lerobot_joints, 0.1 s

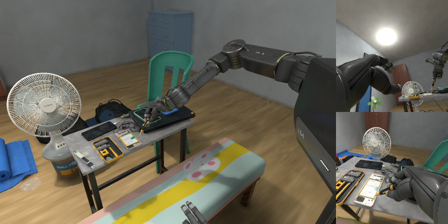R joints 93 61 -121 98 30 -48 140, 606 -353 100, 44 30 -84, 57 -82 0, 6, tips 12 30 104, 19 48 105, 5 49 104, -9 36 47, -18 35 42. L joints -7 44 -41 110 32 38 20, 399 81 110, 54 -82 -19, -42 -7 -90, 40, tips 13 -13 104, 20 -66 105, 5 -66 105, -9 -34 56, -18 -33 50. Torso joints 550. Camera 416 414 602, 11 -86 -50, -99 -12 0
{"right_j1.pos": 92.6, "right_j2.pos": 60.6, "right_j3.pos": -120.8, "right_j4.pos": 98.0, "right_j5.pos": 29.5, "right_j6.pos": -48.2, "right_j7.pos": 139.6, "right_grip.pos": 8, "right_thumb_x.pos": 11.9, "right_thumb_y.pos": 29.8, "right_thumb_z.pos": 104.2, "right_index_x.pos": 19.3, "right_index_y.pos": 48.4, "right_index_z.pos": 104.6, "right_middle_x.pos": 5.3, "right_middle_y.pos": 48.6, "right_middle_z.pos": 103.9, "right_ring_x.pos": -8.8, "right_ring_y.pos": 36.3, "right_ring_z.pos": 47.0, "right_little_x.pos": -18.4, "right_little_y.pos": 35.2, "right_little_z.pos": 42.4, "left_j1.pos": -6.5, "left_j2.pos": 43.7, "left_j3.pos": -40.8, "left_j4.pos": 109.7, "left_j5.pos": 31.8, "left_j6.pos": 38.2, "left_j7.pos": 19.9, "left_grip.pos": 50, "left_thumb_x.pos": 12.6, "left_thumb_y.pos": -12.9, "left_thumb_z.pos": 104.5, "left_index_x.pos": 20.0, "left_index_y.pos": -66.1, "left_index_z.pos": 105.0, "left_middle_x.pos": 5.0, "left_middle_y.pos": -65.7, "left_middle_z.pos": 105.5, "left_ring_x.pos": -8.5, "left_ring_y.pos": -33.6, "left_ring_z.pos": 55.6, "left_little_x.pos": -18.1, "left_little_y.pos": -33.0, "left_little_z.pos": 50.0, "t1.pos": 550.4}

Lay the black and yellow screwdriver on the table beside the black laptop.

{"right_j1.pos": 84.6, "right_j2.pos": 69.7, "right_j3.pos": -117.0, "right_j4.pos": 100.0, "right_j5.pos": 10.8, "right_j6.pos": -36.6, "right_j7.pos": 153.3, "right_grip.pos": 0, "right_thumb_x.pos": 13.7, "right_thumb_y.pos": 46.9, "right_thumb_z.pos": 97.9, "right_index_x.pos": 17.5, "right_index_y.pos": 38.6, "right_index_z.pos": 100.7, "right_middle_x.pos": 4.6, "right_middle_y.pos": 39.9, "right_middle_z.pos": 99.6, "right_ring_x.pos": -9.1, "right_ring_y.pos": 35.7, "right_ring_z.pos": 46.8, "right_little_x.pos": -18.1, "right_little_y.pos": 35.2, "right_little_z.pos": 42.4, "left_j1.pos": -6.6, "left_j2.pos": 43.6, "left_j3.pos": -40.8, "left_j4.pos": 109.7, "left_j5.pos": 31.8, "left_j6.pos": 38.2, "left_j7.pos": 19.8, "left_grip.pos": 50, "left_thumb_x.pos": 12.7, "left_thumb_y.pos": -12.9, "left_thumb_z.pos": 104.5, "left_index_x.pos": 20.0, "left_index_y.pos": -66.4, "left_index_z.pos": 105.5, "left_middle_x.pos": 5.0, "left_middle_y.pos": -65.8, "left_middle_z.pos": 105.5, "left_ring_x.pos": -8.6, "left_ring_y.pos": -34.0, "left_ring_z.pos": 55.0, "left_little_x.pos": -17.9, "left_little_y.pos": -33.0, "left_little_z.pos": 50.0, "t1.pos": 550.4}
